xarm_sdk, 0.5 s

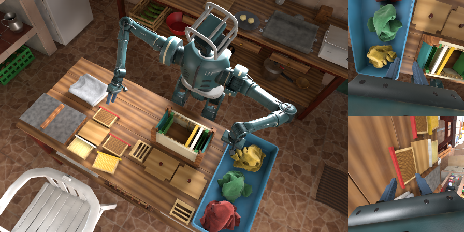R 395 -469 95, 68 -1 -74, 74 -1 68, 50. L 402 334 303, 0 0 -100, -1 -100 0, 36. Base. Camera 1020 252 1548, -45 -18 -88, -47 88 6
right.set_servo_cartesian([394.6, -469.4, 95.3, 137.3, -0.2, 89.2])
right.set_gripper_position(388)
left.set_servo_cartesian([401.8, 334.5, 302.9, -179.8, 0.3, -0.7])
left.set_gripper_position(276)
base.move(0.0, 0.0, 0.0)

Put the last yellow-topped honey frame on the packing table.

right.set_servo_cartesian([397.2, -448.8, 112.0, 140.0, 2.6, 97.1])
left.set_servo_cartesian([401.6, 334.5, 303.0, -179.9, 0.3, -0.7])
base.move(0.0, -0.2, 0.0)
